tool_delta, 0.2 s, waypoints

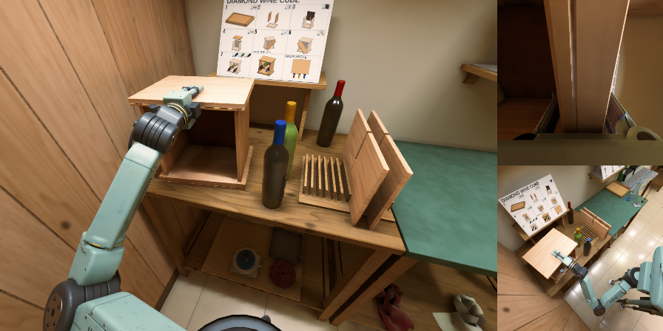R -163 193 592, 12 -1 99, 0 -100 -1, 24. Base. Camera 508, 0 63 78, 100 0 0

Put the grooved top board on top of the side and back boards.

R500499501501500500512 B500500500
